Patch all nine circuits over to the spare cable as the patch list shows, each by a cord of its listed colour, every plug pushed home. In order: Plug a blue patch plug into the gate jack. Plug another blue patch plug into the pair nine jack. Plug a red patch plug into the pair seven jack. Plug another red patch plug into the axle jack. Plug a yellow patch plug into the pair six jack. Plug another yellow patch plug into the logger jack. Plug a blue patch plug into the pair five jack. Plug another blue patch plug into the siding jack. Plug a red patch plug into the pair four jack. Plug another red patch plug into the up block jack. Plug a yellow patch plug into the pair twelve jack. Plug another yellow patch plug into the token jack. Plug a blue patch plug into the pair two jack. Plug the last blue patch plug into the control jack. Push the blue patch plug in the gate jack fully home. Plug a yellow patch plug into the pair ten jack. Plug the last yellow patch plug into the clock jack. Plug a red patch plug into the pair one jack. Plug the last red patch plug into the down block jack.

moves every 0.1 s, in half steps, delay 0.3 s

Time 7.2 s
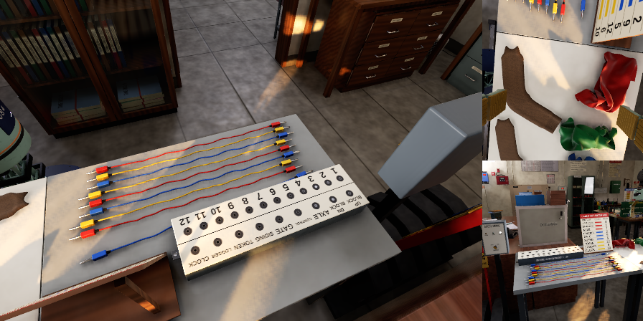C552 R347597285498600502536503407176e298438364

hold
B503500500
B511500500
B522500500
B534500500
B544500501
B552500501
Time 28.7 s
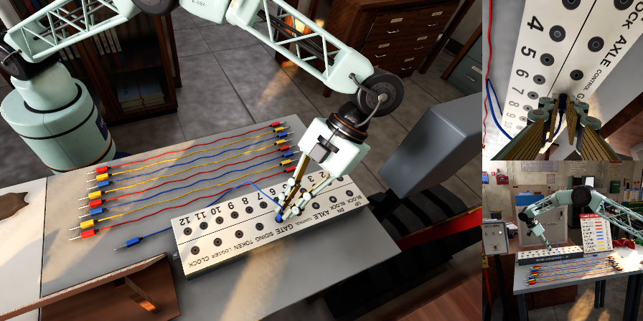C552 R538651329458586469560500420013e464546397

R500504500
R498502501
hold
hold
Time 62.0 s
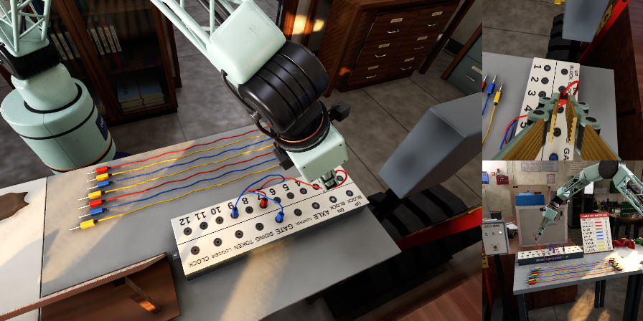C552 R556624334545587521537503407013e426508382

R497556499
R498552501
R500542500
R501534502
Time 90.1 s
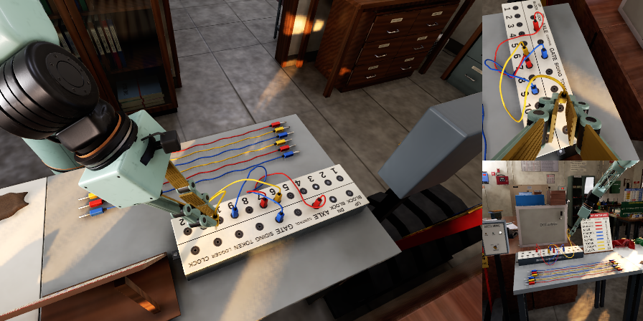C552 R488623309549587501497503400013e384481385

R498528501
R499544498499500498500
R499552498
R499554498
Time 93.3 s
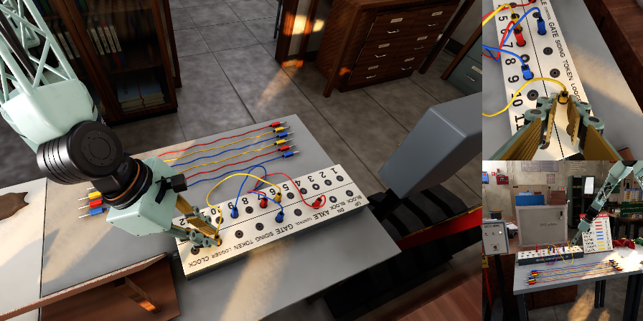C552 R487650309550587501497503400019e393491373

R465440502
R456426506
R449422521502498499500
R448428545502496499500
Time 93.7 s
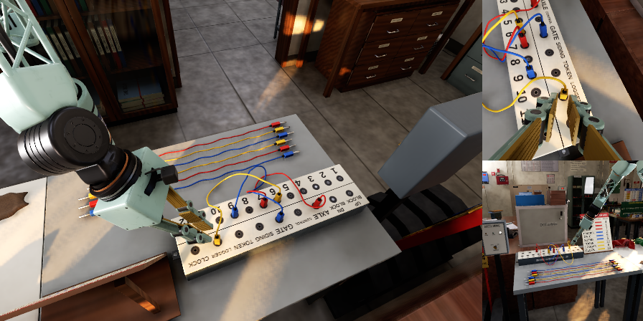C552 R482641309550587500497503400019e386486378

R470446566503494493500
R508474586505490489500
R546498592505486487500
R571510592504484485500
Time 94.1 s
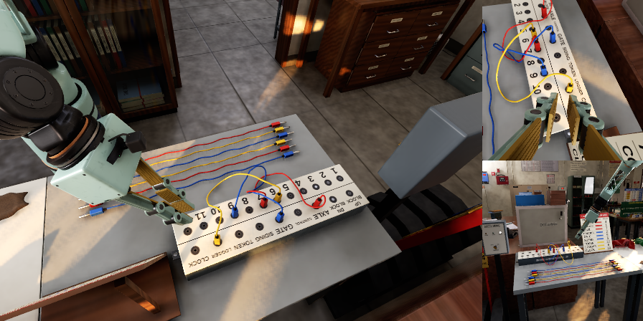C552 R473626318553585501498502400019e375476390

R580514586506484484500
R584518580506486484500
R584516576505486482500
R581518576504486481500
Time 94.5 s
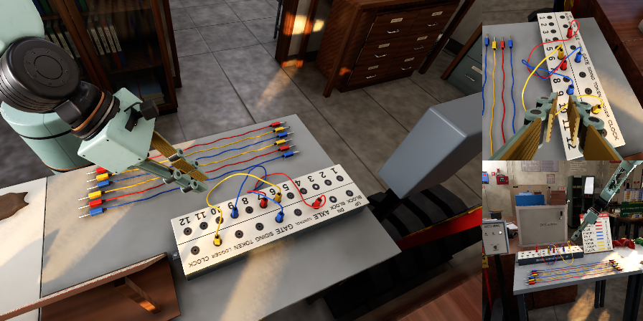C552 R485627336560579508508504400019e379476394

R580524574505486479500
R582530574505486479500
R584534573505486479500
R584538573504486481500
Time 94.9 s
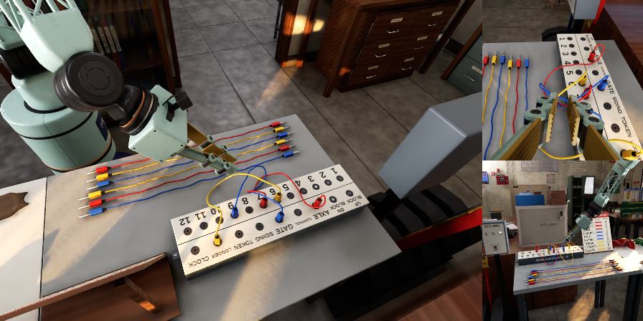C552 R502630352568572515518505402019e389480393

R580540571504486481500
R579548569505486482500
R577552566506486481500
R574556568505488479500
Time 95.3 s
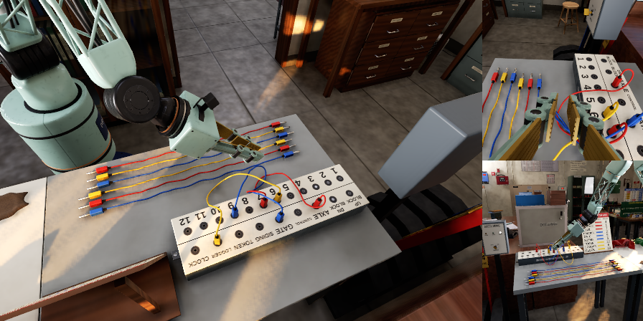C552 R519637367574564524527504404019e403488391

R567560563504490481500
R562562559503492486500
R552558547502494492500
R540548541
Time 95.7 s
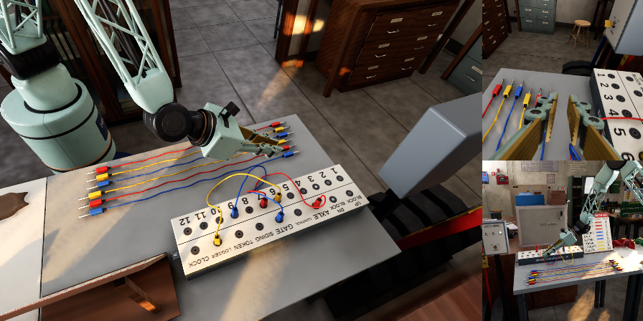C552 R534649381578554532536503407019e421501388

R529536528
R519526521501500497500
R511516509
hold
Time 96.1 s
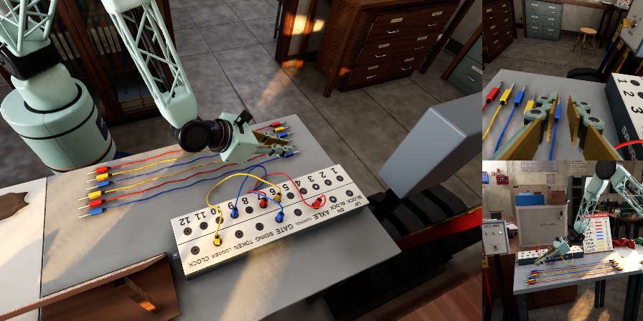C552 R543659389579551534539502408019e432510388

hold
hold
R501500502
hold
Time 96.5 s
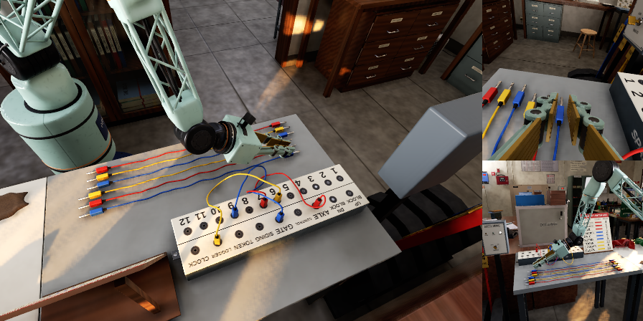C552 R545661390579551534539502408019e434512388

hold
R501500502
hold
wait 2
R500508500
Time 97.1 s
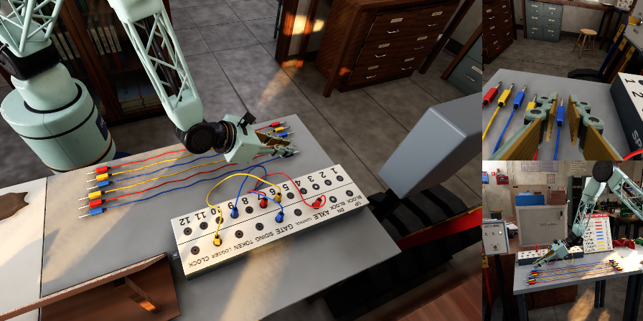C552 R545661391579551534539502408019e435512389

R500516500500502500500
R502526499
R500528500
R499526498
R499518498
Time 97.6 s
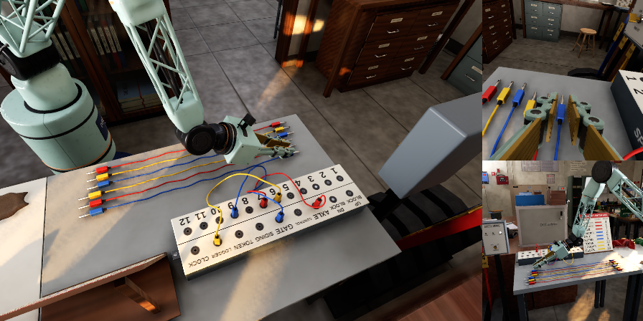C552 R545663391579551534538502408019e436514388

hold
hold
R500500500500500500481
R500500500
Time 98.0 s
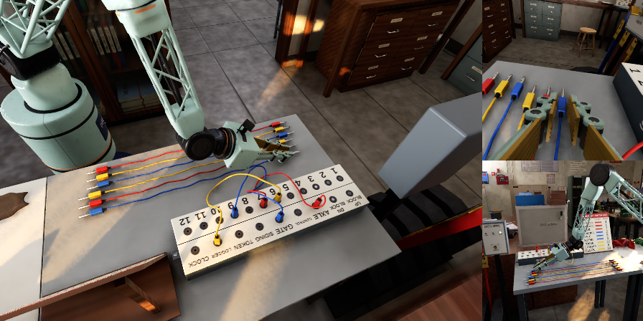C552 R545668390579550534538502408019e438517386

hold
hold
hold
hold
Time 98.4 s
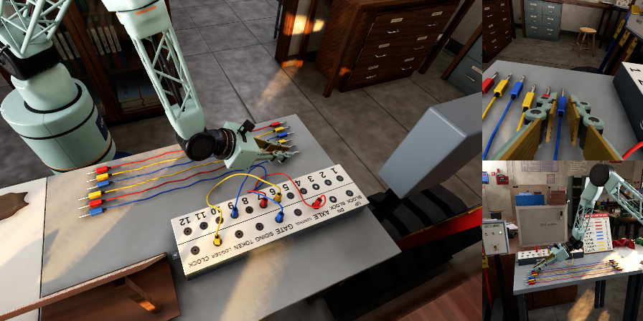C552 R545667390579550534538502408014e438517386

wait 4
R499500498
hold
hold
hold
R501486502
R501468502
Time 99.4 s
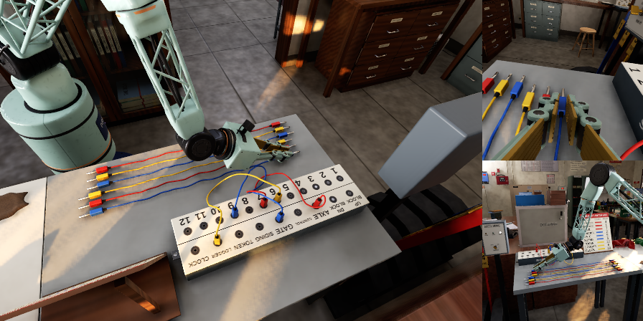C552 R545667390579550534538502408013e438517386

R502448499496500505500
R502440496493498512500
R502438496488494521500
R504442492483492529500
R507452488482492530500
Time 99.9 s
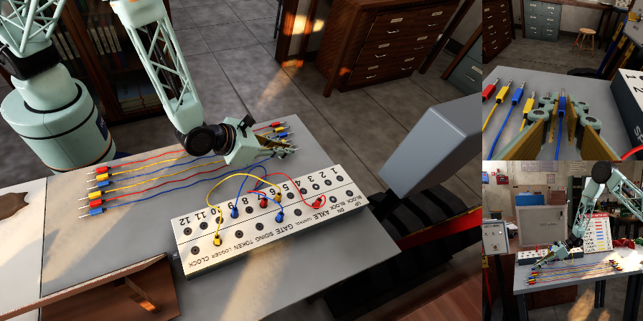C552 R545660390579552533538501408013e433509391

R508460487482494527500
R509468489484496523500
R508470490485496520500
R507474488485496520500
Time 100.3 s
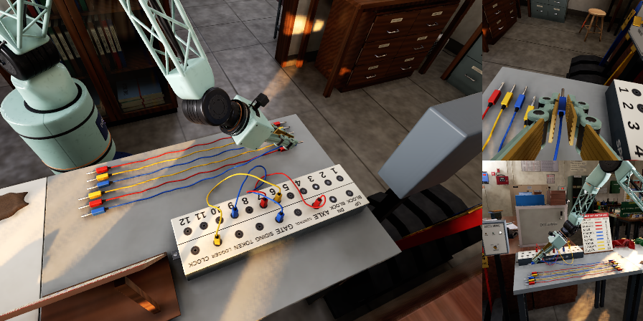C552 R546649389566569531543499410013e425498399

R508474487485496520500
R508474487485496520500
R508474487485496520500
R511474488486494522500
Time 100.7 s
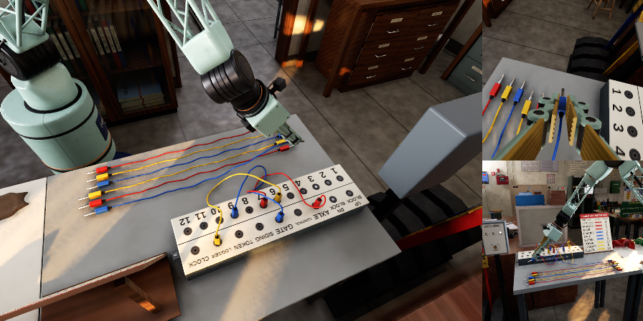C552 R548643387554580526547497412013e423495405

R513474487484494523500
R514474481482494527500
R515470480478494532500
R516470477477492533500
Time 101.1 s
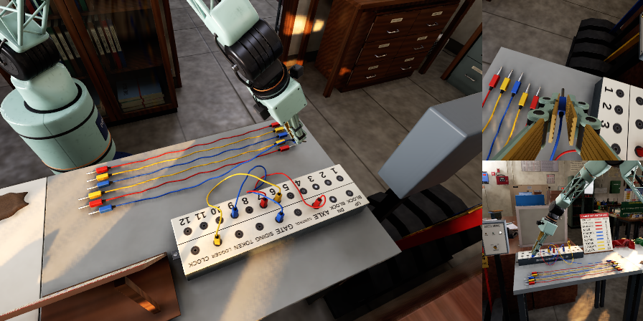C552 R550637384540590519551495414013e425495409

R516472477477492533500
R514472478477492533500
R514474478475492534500
R515478475475492534500
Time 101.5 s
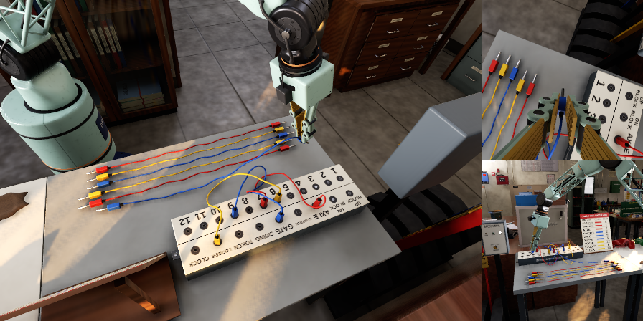C552 R554631379520598507557495418013e434501412

R514482474475492534500
R511486473476492536500
R511488473476492536500
R511494473476492536500
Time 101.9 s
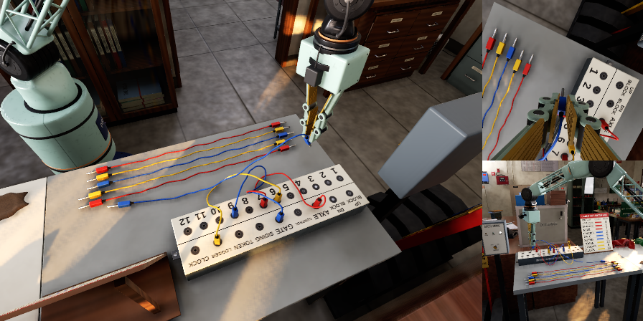C552 R557625374497600492563495422013e448514415

R506500474478492535500
R502506472480492531500
R499510470482494527500
R496512469488496518500
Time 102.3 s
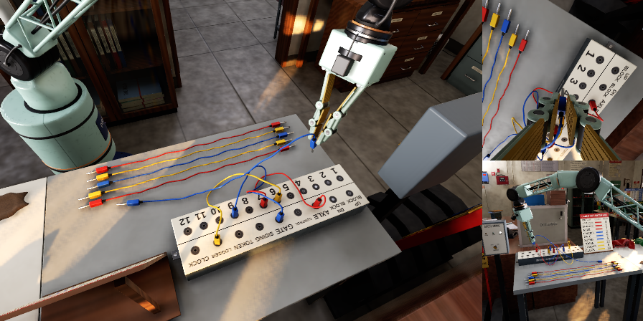C552 R560622368476594476567498426013e463534417

R494514473493498512500
R493508483
R497506492
hold
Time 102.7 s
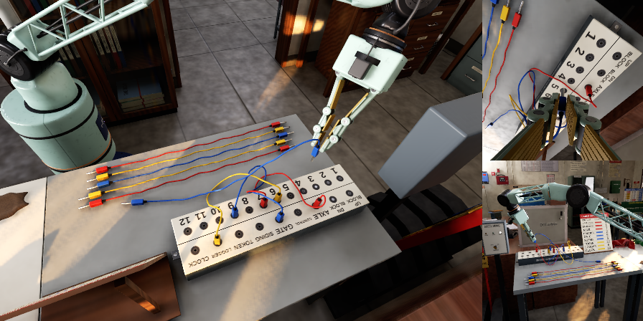C552 R560623361464587467570501428013e471547417

R498502501
hold
hold
R492502491
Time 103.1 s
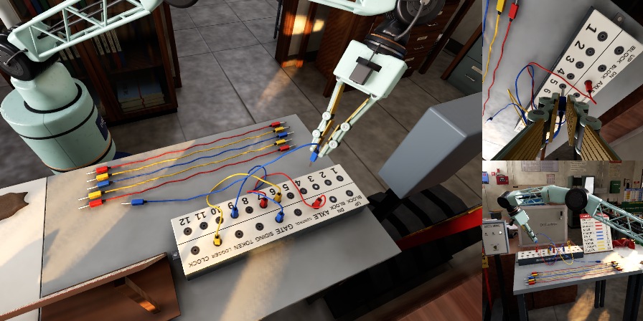C552 R559624360463586466570502429013e471548416

R481504479
R469506465
R461510457
R459530458
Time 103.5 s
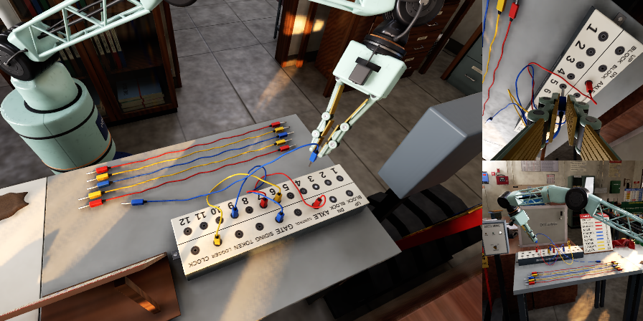C552 R558624359463586466570502429013e470546416

R465552466
R479564480
R491560494
R498546501
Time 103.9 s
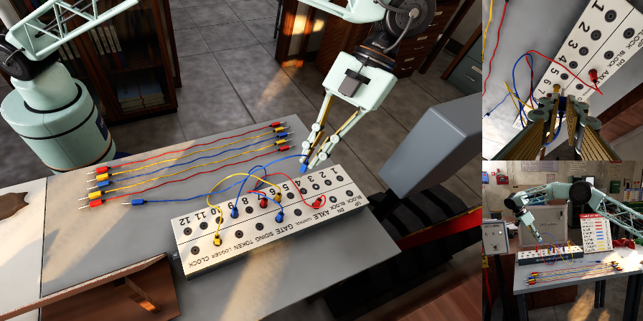C552 R550629350463586466570502429013e465538411

R501536502
R503526501
R500522500
R500522500
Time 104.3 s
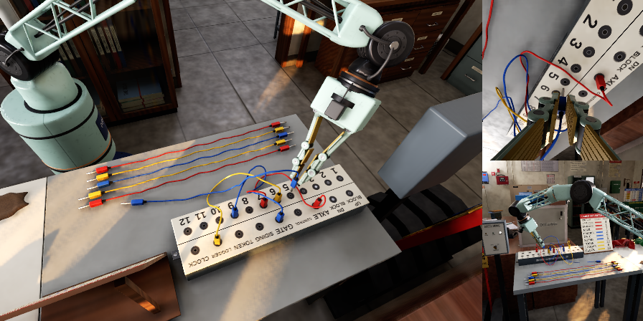C552 R548641348462586466570502429013e465540410

R500524500
R500532500
R500536500
R500534500
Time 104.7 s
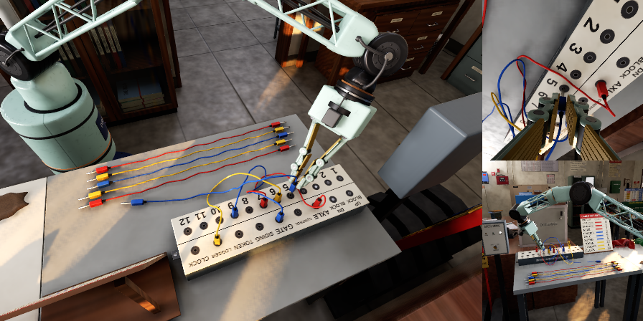C552 R548645348463586465570502429013e466541410

R500536500
R500532500
hold
R500512500
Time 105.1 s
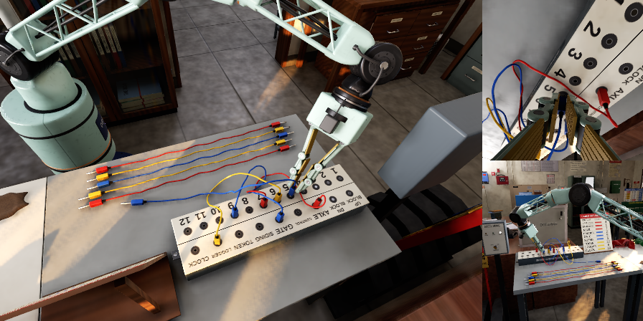C552 R548651348463586465570502429013e468544410

R499502498
R499500498
hold
hold
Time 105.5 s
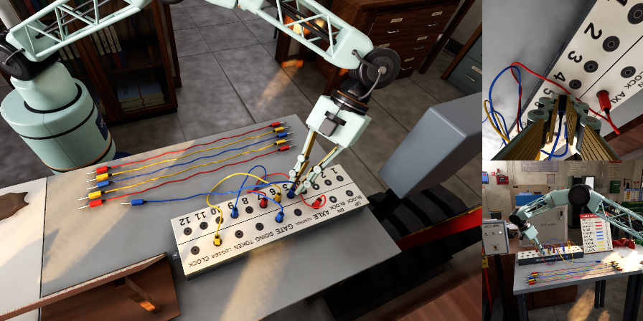C552 R548652348462586465570502429013e468544410

hold
R500500500502500499515
R500500500502500499506
hold
hold
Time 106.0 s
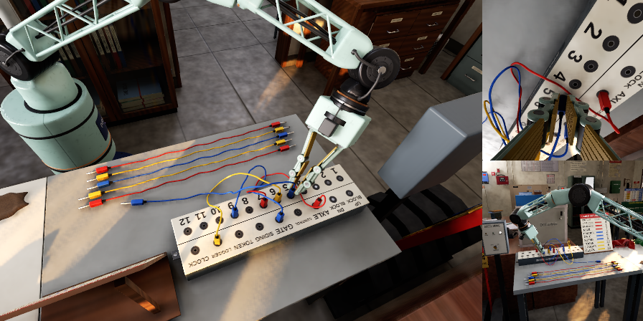C552 R548652348463586466570502429013e467543410

R501494502
R505484507
R507470514
R509454523
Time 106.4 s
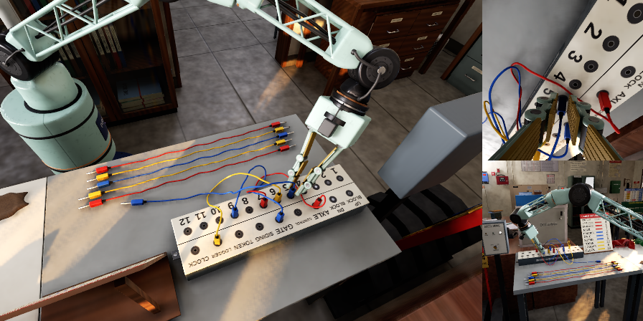C552 R548652348463587466570502429019e467543409

R500442532498500501500
R478432542498504504500
R449436542496510508500
R419450531495518513500
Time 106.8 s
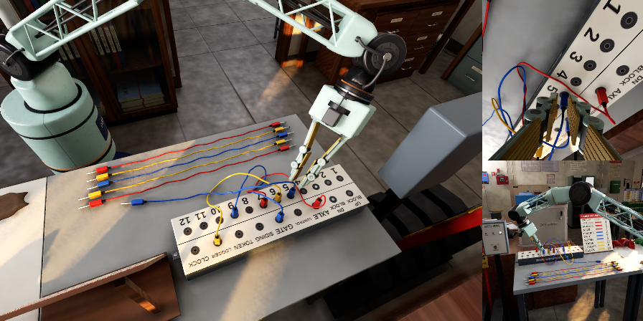C552 R549643353464587466570502429019e466539413

R398470517495522518500
R385488501495526521500
R379496490493526522500
R381506485493528522500
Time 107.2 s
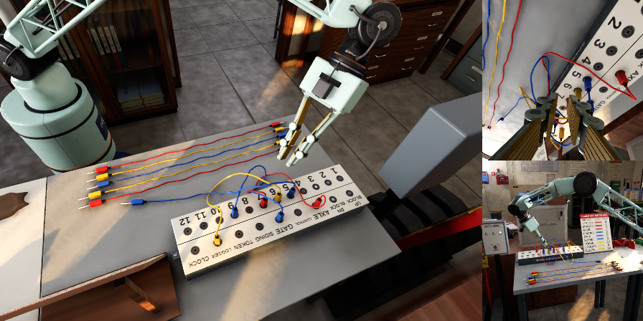C552 R534632359455583466563503422019e459527417

R381514482493528522500
R383520478493526522500
R388524478493526522500
R389530476493526522500
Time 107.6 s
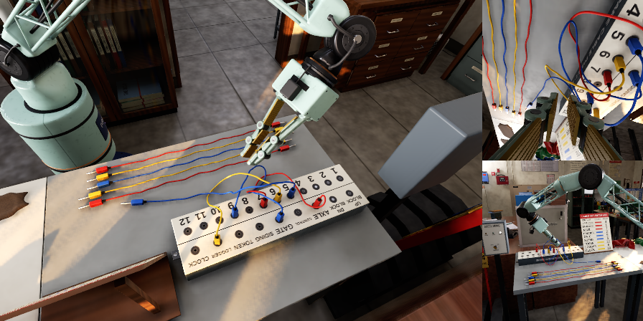C552 R509633357440574471548504412019e453521413

R394538476493526522500
R398542475493526522500
R403546475494526519500
R402554477494526519500
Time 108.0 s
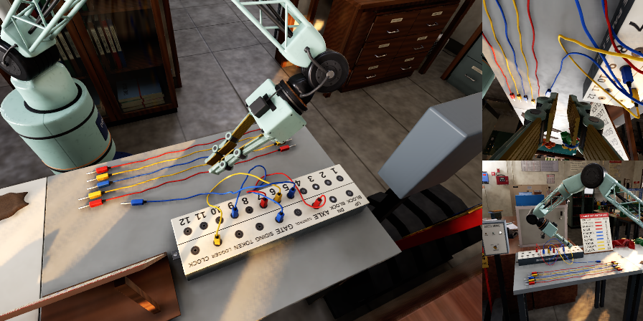C552 R486640352426564479531504405019e451521406

R406560480492522517500
R414562484493518515500
R424556489495514511500
R439550493499508506500
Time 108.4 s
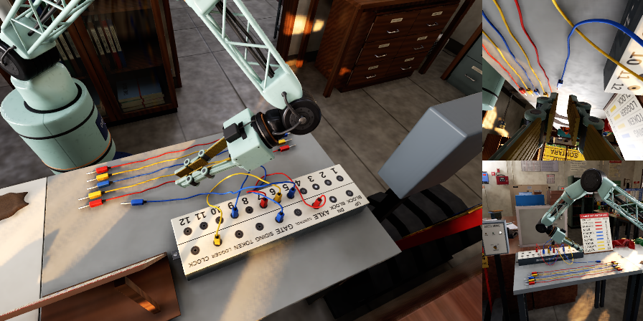C552 R466650347416554489514502401019e451527396

R454540497
R467530498
R481520496
R492508498
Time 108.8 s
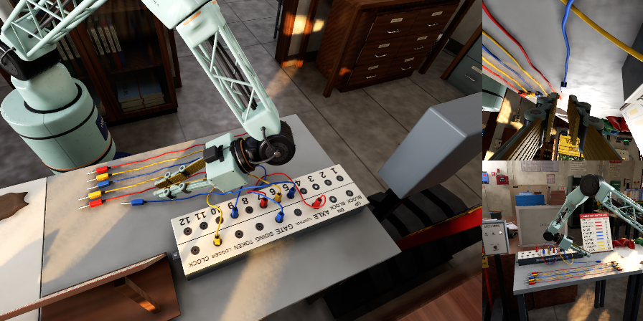C552 R452661345413549493508500400019e452531390

hold
hold
hold
R490504500
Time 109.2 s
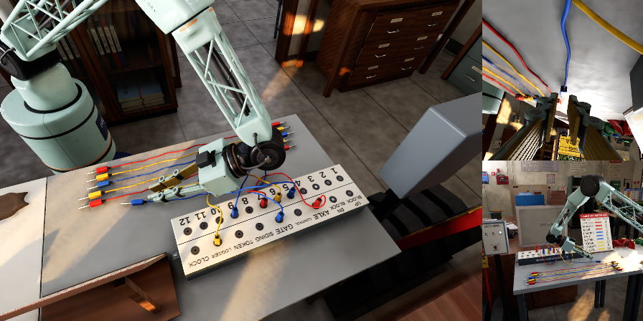C552 R450663345413549494508501400019e451531389

R477508499
R466512497500498500500
R461514496
R461520496500498500500
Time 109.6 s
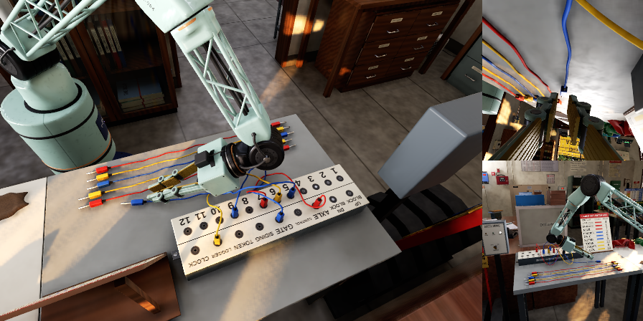C552 R447664345413549493508500400019e451531388

R466526497
R477524499
R487516499
R493508500
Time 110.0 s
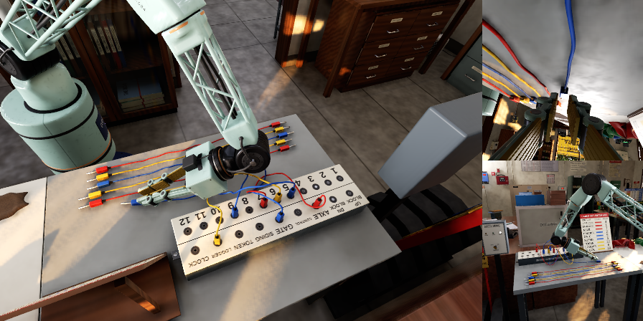C552 R439668344413549492509501400019e449530386

hold
hold
R502500499500500500481
hold
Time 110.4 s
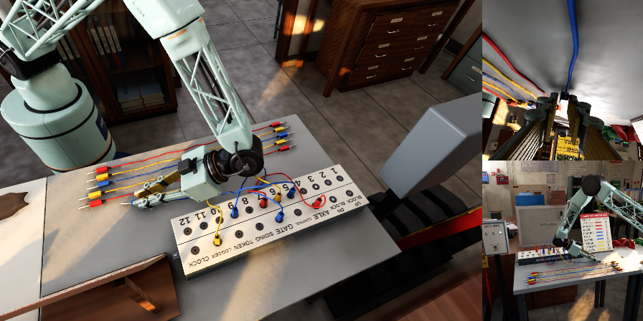C552 R437671344413549492509500400019e449531386

hold
hold
hold
hold
hold
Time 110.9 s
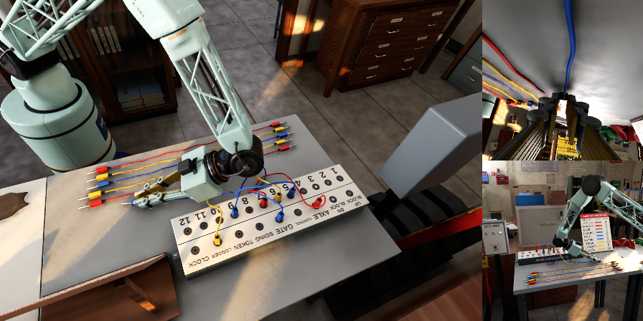C552 R438671344413549492509501400013e449531385

R501486502
R503470501
R508452502501500497500
R518440502501498494500
R536430502504498488500
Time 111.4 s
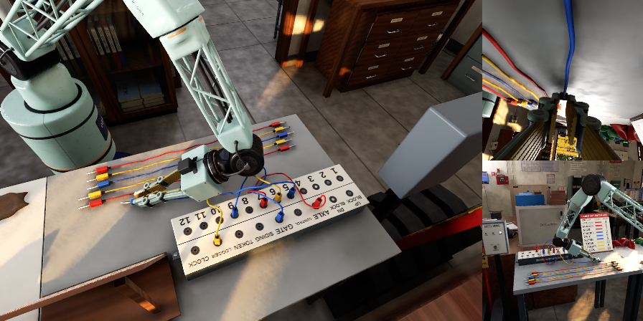C552 R438668344413549492509500400013e448529386

R549428498506498477500
R556436493510498469500
R557446488510496464500
R558456482510496462500
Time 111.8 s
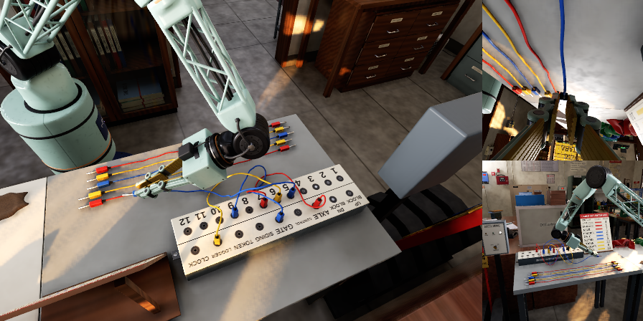C552 R445654344419557492511502401013e441517391

R557458478510496462500
R556460476509494460500
R555462474509494460500
R557462473511496459500
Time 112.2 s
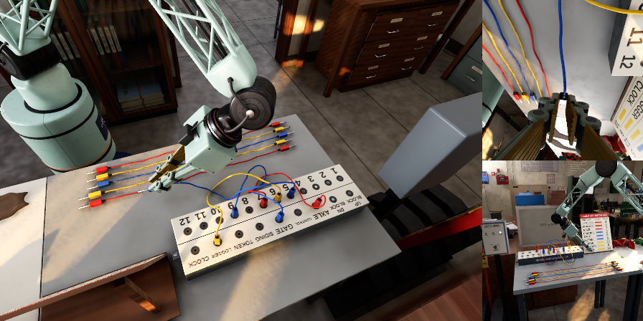C552 R457643341436577494515506401013e428504394

R559464469511496459500
R557464470509496457500
R557466470509496457500
R555468470509496457500
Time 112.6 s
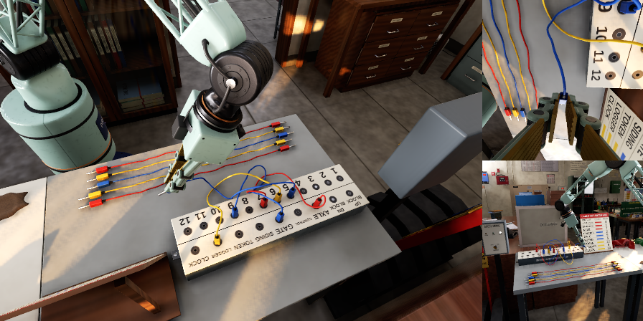C552 R469635336459591499521508402013e417495394

R553474468511494459500
R555476470511494459500
R557478470509496457500
R558480472509496457500
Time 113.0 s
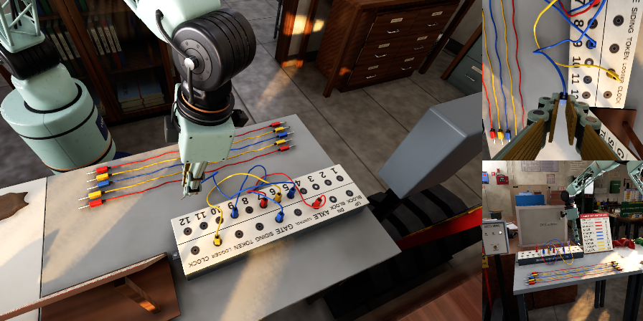C552 R481627330485599504527508404013e407490392

R560486474509496457500
R562492474509496457500
R561496475509496457500
R562500477511496459500
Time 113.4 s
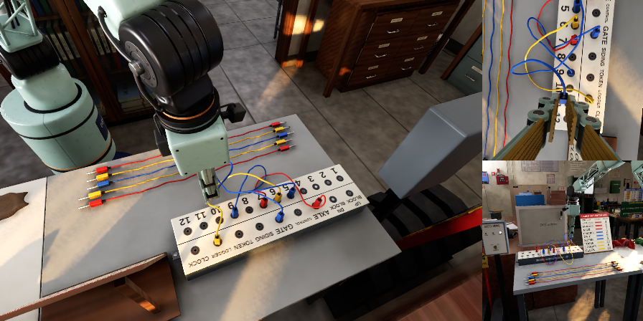C552 R493623324511599511532507406013e401488387

R561504480510498462500
R562504484508498470500
R558502489504500478500
R549504493
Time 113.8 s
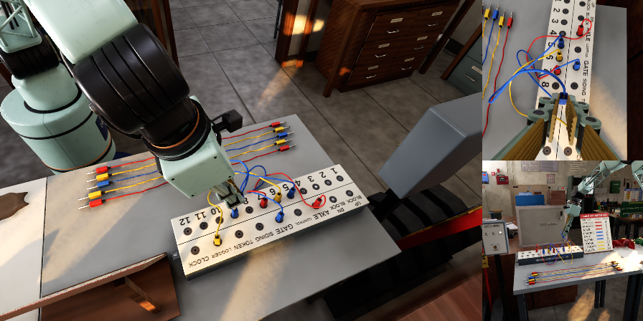C552 R506622320536592518537504407013e399490380

R532504497
R516504499501500497500
hold
hold
